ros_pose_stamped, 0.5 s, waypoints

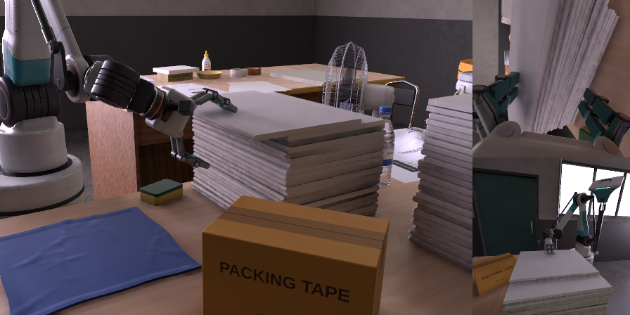R 341 -428 1094, 86 -1 -51, -51 0 -86, 120. Camera -156 -1289 1362, 51 81 -30, 85 -53 1
pose: {position: {x: 0.3405, y: -0.4283, z: 1.0942}, orientation: {x: -0.612, y: 0.616, z: -0.352, w: 0.349}}
gripper: {position: 0.1200}

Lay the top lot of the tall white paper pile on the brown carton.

pose: {position: {x: 0.3383, y: -0.4287, z: 1.1242}, orientation: {x: -0.553, y: 0.557, z: -0.442, w: 0.435}}
gripper: {position: 0.0799}
